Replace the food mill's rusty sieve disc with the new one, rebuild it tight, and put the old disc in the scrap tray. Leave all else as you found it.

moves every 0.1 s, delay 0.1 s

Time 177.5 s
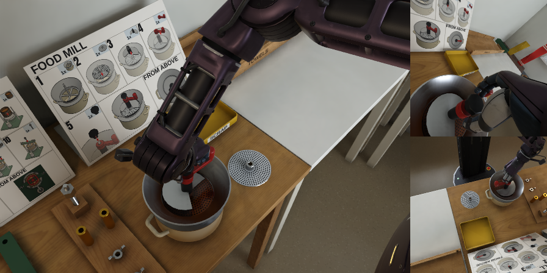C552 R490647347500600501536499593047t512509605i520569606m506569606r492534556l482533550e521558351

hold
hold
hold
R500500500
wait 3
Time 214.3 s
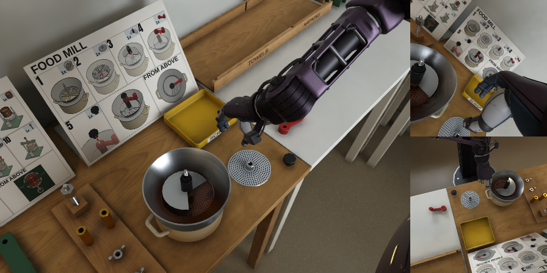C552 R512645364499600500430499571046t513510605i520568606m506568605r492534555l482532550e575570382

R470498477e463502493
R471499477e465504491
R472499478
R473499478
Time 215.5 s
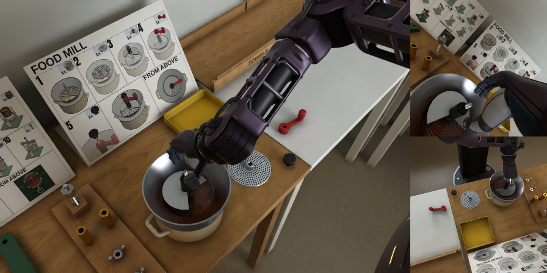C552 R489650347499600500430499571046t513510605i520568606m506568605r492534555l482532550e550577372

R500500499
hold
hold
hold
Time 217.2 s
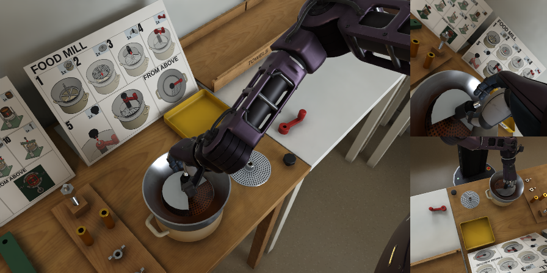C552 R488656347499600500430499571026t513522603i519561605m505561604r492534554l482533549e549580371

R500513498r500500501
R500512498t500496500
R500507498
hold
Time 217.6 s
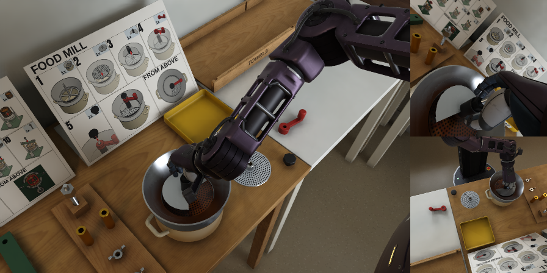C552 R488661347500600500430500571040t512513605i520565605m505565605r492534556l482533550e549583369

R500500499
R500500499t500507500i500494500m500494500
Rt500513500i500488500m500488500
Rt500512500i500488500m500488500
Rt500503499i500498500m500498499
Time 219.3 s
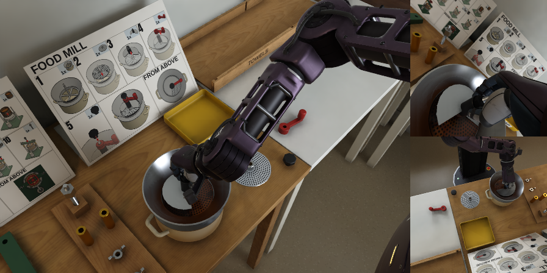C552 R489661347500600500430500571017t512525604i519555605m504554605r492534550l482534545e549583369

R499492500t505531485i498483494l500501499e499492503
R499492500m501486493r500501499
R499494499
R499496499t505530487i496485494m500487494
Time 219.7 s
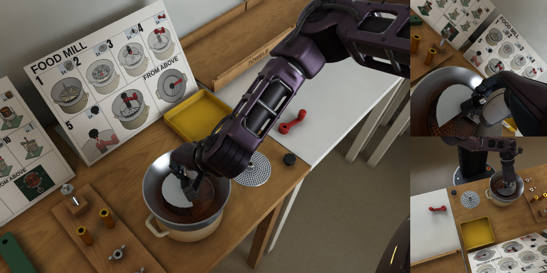C552 R489658347500600500430500571016t511525604i521554605m504554605r492535548l482535543e549581370

Rt504529487r499501499
Rt504528487m500488494
Rt505528488
R499498499t505529487
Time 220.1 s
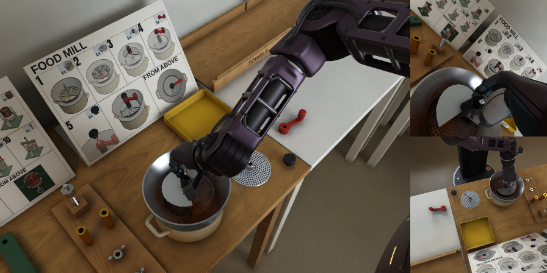C552 R489657347500600500430500571017t511525604i520554605m504553605r491536547l482535543e549581370

R499494499t505531485i497483493m501487493
R499490499
R499487499t505532484i498482493m501486493
R499486499
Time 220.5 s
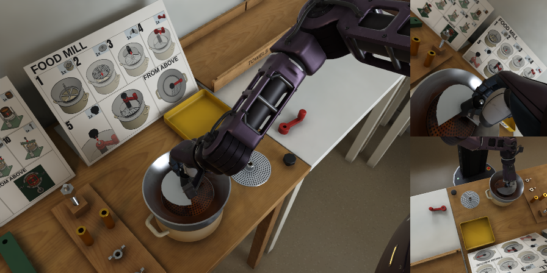C552 R489655347500600500430500571017t512525604i520555605m504553605r491536547l482535543e549579371

R499486499t505533483
R498486498t505533484
R498486498t506532485
R499486499t507531485i495483493m499485493e500489504
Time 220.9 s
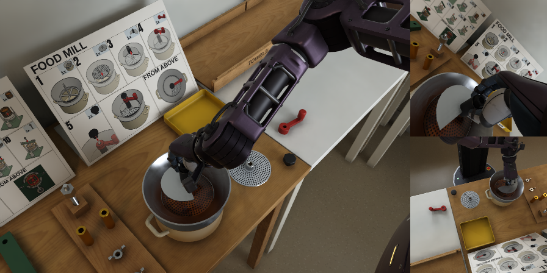C552 R489651347500600500430500571016t511525604i522554605m505554605r491536547l482535543e550577372

R500486499t507530486e499487504
R500486498e497485503
R500487498e496485502
R499487497t506531485e496485502
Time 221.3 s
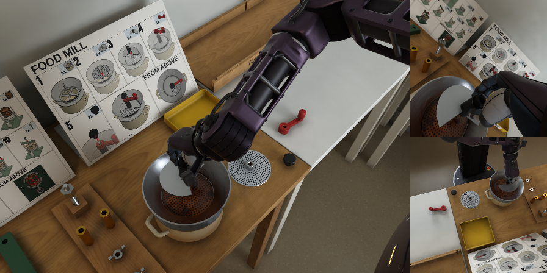C552 R489645347500600500430500571017t512525604i520555605m504554605r491536547l482535543e548571373

R500487498e497486502
R500485498t505532484i497481492e496482502
R499478499e494471502
R499473499e494464502
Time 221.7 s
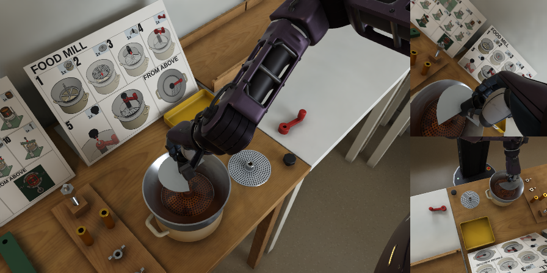C552 R488640347499600500430500571017t513525604i520555605m504554605r491536547l482535543e547564374

R499479499e496472501
Re497488499
hold
hold
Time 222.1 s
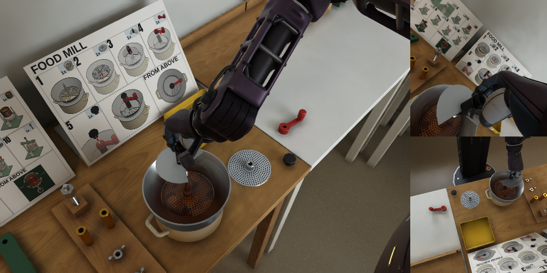C552 R488633347499600500430500571016t513525604i521555605m504554605r491536547l482535543e545557374

hold
R508499509
R515498520
R520498528
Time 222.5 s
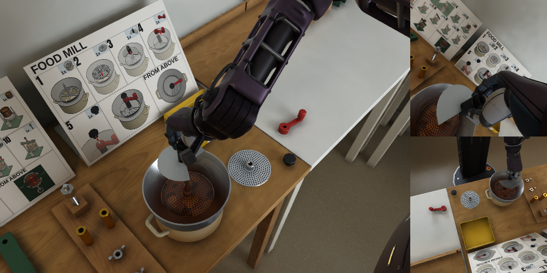C552 R490633350500600500430500571016t513525604i521555605m504554605r491536547l482535543e546557374

R521499529t505532484i496480492m500485493e530493513
R520500528e531494512
R519499526e530495510
R520499525e533499509
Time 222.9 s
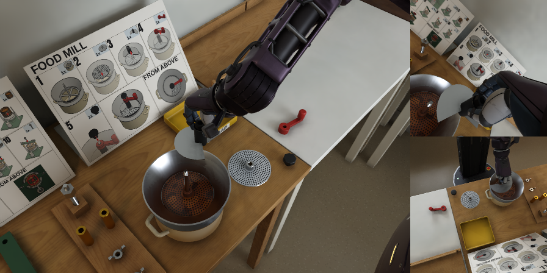C552 R498633362500600500430500571017t514525604i518556605m503553605r491536547l482535543e558554380

R520499526t503534483i499479491e538503509
R520501528501500499500
R520504529503500498500e530507504
R520506528504500498500t503533484i497479491e530508503
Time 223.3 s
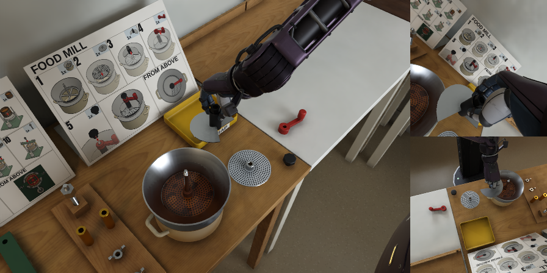C552 R506634375501600501430500571016t513525604i520555605m504553605r491536547l482535543e575556384

R521506527504500497500
R521505527503500497500t503531485
R521505527503500497500
R521504528504500498500e527506499
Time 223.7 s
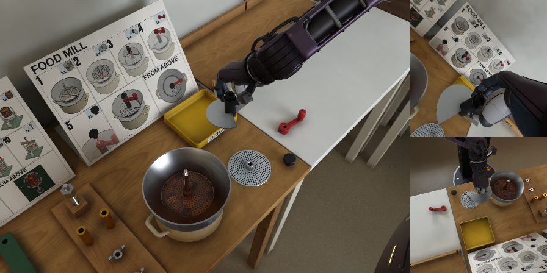C552 R515636386505600506430499571016t512525604i521554605m504553605r491536547l482535543e584557384

R522504528504500498500t503530486i496481492m501487494
R522504528504500498500
R521504528504500497500
R521505529504500497500
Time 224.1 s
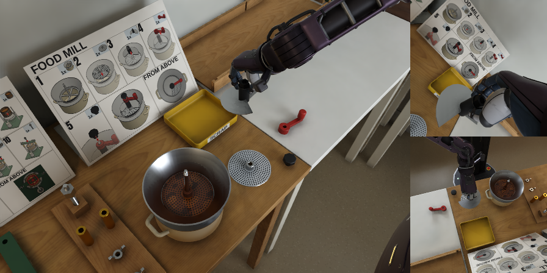C552 R523638398508599511429498571016t511526604i522554605m505554605r491536547l482535543e593559384

R520505530504500497500
R521506530504500498500t505529487
R521505529503500498500
R520504529503500497500t506528487m500487494
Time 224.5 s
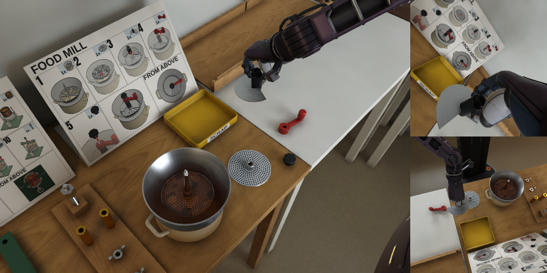C552 R531641409511598515429497571016t511525604i522554605m505554605r491536547l482535543e598559383

R518503529504500497500
R518504529504500497500
R519504528504500498500
R520503529504500498500
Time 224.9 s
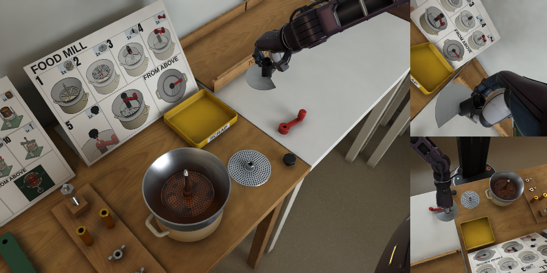C552 R538642422515597519429497570016t512525604i522554605m506554605r491536547l482535543e601560382

R520503529504500498500
R520503529504500497500
R519503526504500497500
R513502517
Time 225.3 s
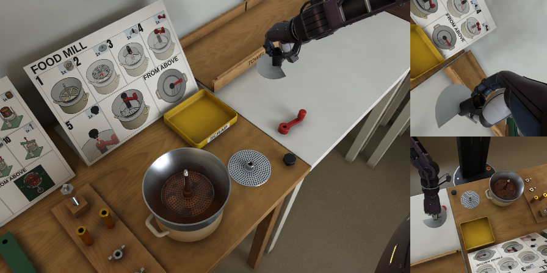C552 R546644434518595524429495570016t512525604i522554605m506554605r491536547l482535543e602561382

Rt506529487i495480492
hold
hold
hold
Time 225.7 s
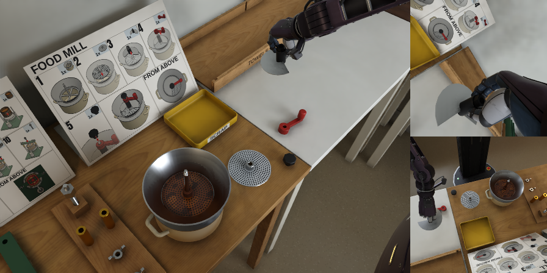C552 R549645437519595526429495570017t513525604i521555605m506554605r491536547l482535543e602561382

hold
R500500499e502503499
R500505499e502509499
R500512498e502514499
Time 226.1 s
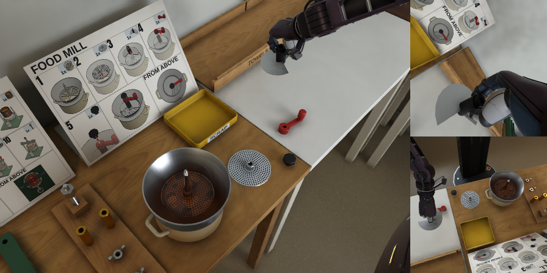C552 R549645437519595526429495570017t513525604i521555605m506554605r491536547l482535543e603563382

R499519498e500520500
R499525498e499525500
R500528499e498527500
R500524499e499524500
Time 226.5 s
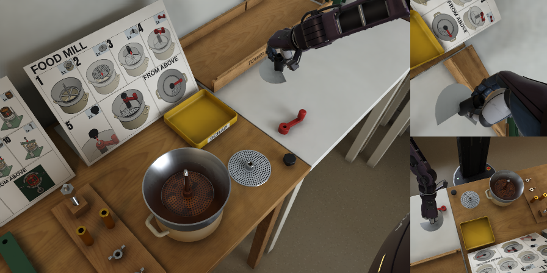C552 R549655437519595526429495570017t513525604i521555605m506554605r491536547l482535543e602572382

R500521499e500522500
R500520498e500522500
R500518499e501519500
R500519499e500521500
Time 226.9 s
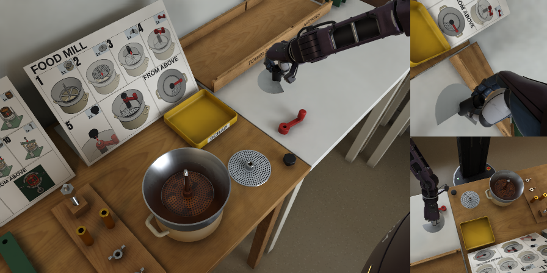C552 R549663437519595526429495570017t513525604i521555605m506554605r491536547l482535543e602579382

R499519499e500520500
R500520499e500521500
R500520498e501522500
R500521498e501523500
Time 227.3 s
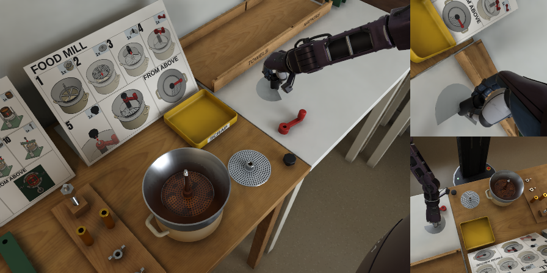C552 R549671437519595526429495570017t513525604i521555605m506554605r491536547l482535543e602587382

R500521499e501523500
R500517499e502521500
R500510499e502514500
hold
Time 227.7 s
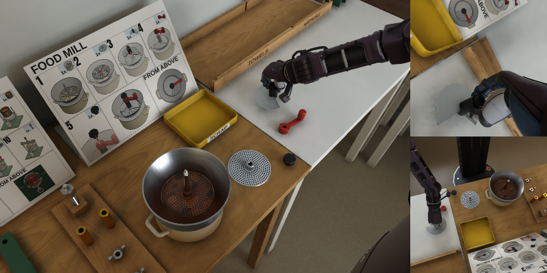C552 R549679437519595526429495570017t513525604i521555605m506554605r491536547l482535543e603597382

hold
hold
hold
R499503499
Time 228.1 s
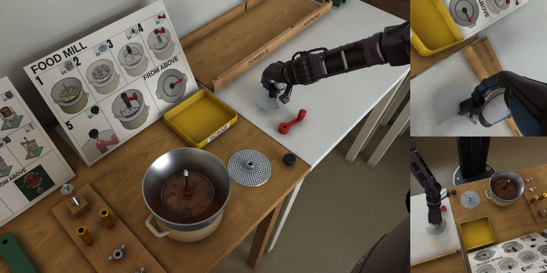C552 R549679437519595526429495570017t513525604i521555605m506554605r491536547l482535543e603597382

R500507499501500499500
R500508499
R500508499501500499500
R500507499501500499500
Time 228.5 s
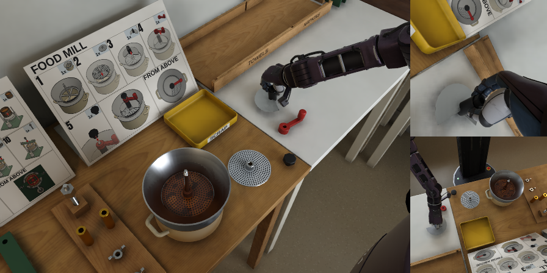C552 R549682437519594526429495570017t513525604i521555605m506554605r491536547l482535543e602598382

R500508498501500498500
R499505498
R499504498
hold
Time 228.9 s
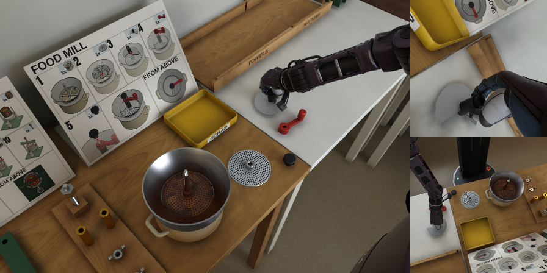C552 R549685437521594527429496570017t513525604i521555605m506554605r491536547l482535543e600600382

R500502499
R500502499
hold
R500502499
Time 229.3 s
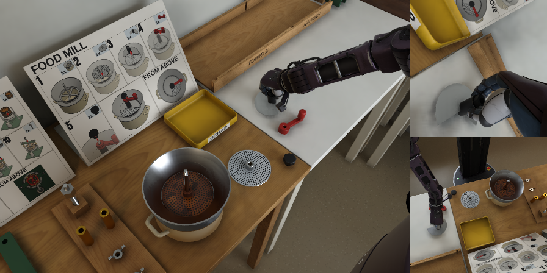C552 R549686437521594528429496570017t513525604i521555605m506554605r491536547l482535543e599601382

hold
R500502499500500500500
hold
hold
R500503499
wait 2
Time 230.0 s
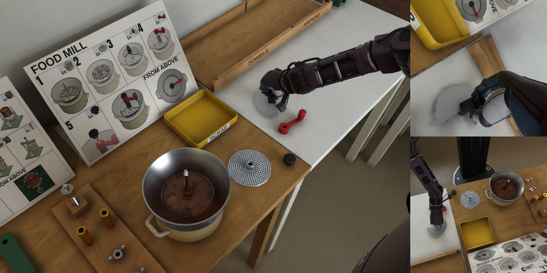C552 R549686437521594528429495570017t513525604i521554605m506554605r491536547l482535543e599601382

Rt503516495i497489496m500494497
Rt500501500i500500501m500499500
Rt500498500i500502500m500502500
R500503499t500498500i500503500m500503500
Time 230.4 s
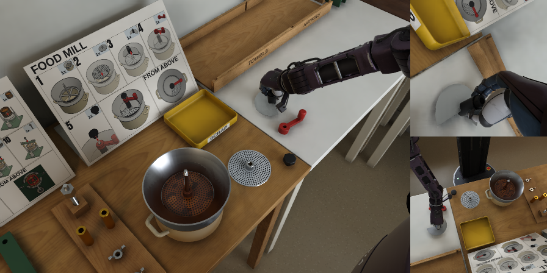C552 R549686437521594528429495570021t513522604i521556606m506555605r491536547l482535543e599601382

hold
hold
Rt500498500m500502500
hold
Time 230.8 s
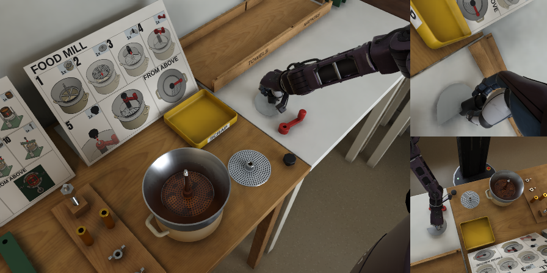C552 R549687437521594527429495570024t513521604i521558605m506557605r491536547l482535543e599601382

Rt500494500i500504500m500505500r500500501l500500502
Rt500495500i499505500r500498505l500498504
Rt500497500m499503500r500499504l500499503
Rr501498504l501498504
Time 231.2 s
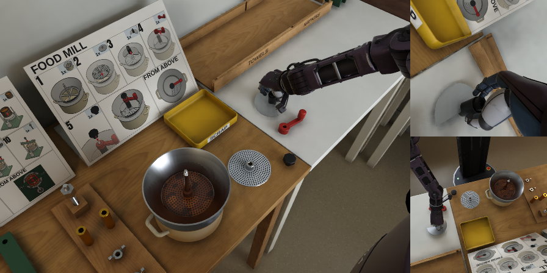C552 R549687437521594527429495570033t513516604i521562605m506562605r491534550l481534546e599601382

Rr501498503l501499503
Rr500499503
hold
Rl500500501
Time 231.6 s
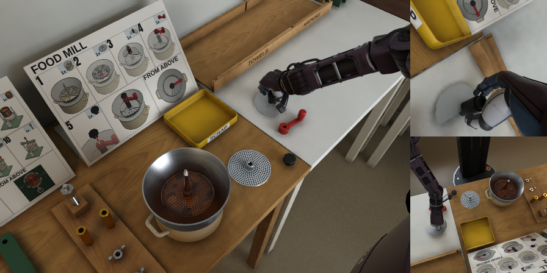C552 R549687437521594527429495570034t513516604i520563605m505562605r492533554l482533549e599601382

Rr500501501
hold
Rr500501501
Rr500500501
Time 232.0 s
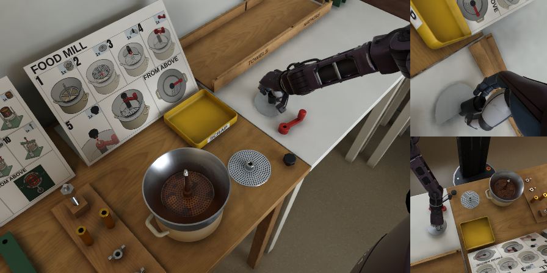C552 R549687437521594527429495570034t513516604i520563605m505562605r492534555l482533550e599601382

hold
hold
hold
hold
